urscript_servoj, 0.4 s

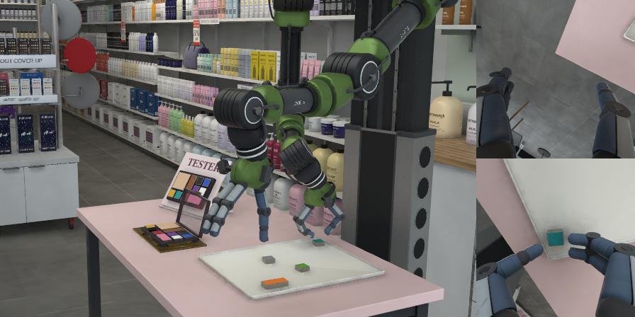R joints -45 -17 101 38 -95 74, 208 0 890, 0 0 -100, 87 -49 0, 34, tips 0 -26 129, 12 25 131, -12 25 130. L joints 0 50 39 0 -111 0, 735 220 1065, 30 0 -95, -95 0 -30, 126, tips 0 75 145, 12 -74 147, -12 -74 147. Torso joints 816. Base. Camera 1583 1071 1439, -69 -70 -19, -71 70 1
servoj([-0.7830, -0.2928, 1.7572, 0.6697, -1.6635, 1.2922]) # right
rq_move(186) # right
set_thumb([0.000, -0.026, 0.129]) # right
set_index([0.012, 0.025, 0.131]) # right
set_middle([-0.012, 0.025, 0.130]) # right
servoj([-0.0019, 0.8734, 0.6760, -0.0010, -1.9412, 0.0021]) # left
rq_move(0) # left
set_thumb([0.000, 0.075, 0.145]) # left
set_index([0.012, -0.074, 0.147]) # left
set_middle([-0.012, -0.074, 0.147]) # left
set_torso([0.816])
set_base([0.000, 0.000, 0.0000])

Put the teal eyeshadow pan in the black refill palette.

servoj([-0.7822, -0.2830, 1.7060, 0.6674, -1.6312, 1.2653]) # right
rq_move(187) # right
set_index([0.012, 0.026, 0.131]) # right
set_middle([-0.012, 0.026, 0.130]) # right
set_base([0.000, 0.000, 0.0001])
